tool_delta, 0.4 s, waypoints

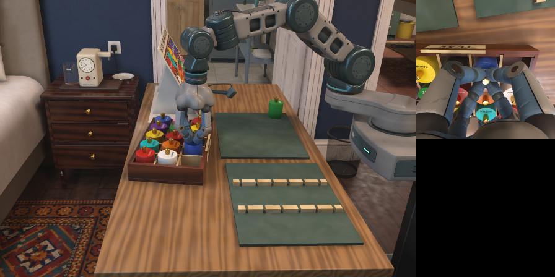R -28 487 1039, -2 100 0, -76 -2 -65, 8, tips 0 -14 156, 13 0 155, 0 14 156, -14 0 156. Base. Camera 585, 1 43 90, 100 -2 0

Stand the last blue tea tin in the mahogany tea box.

R500500510500500500492t500509495i485501491m500486492r514501493 B500500500
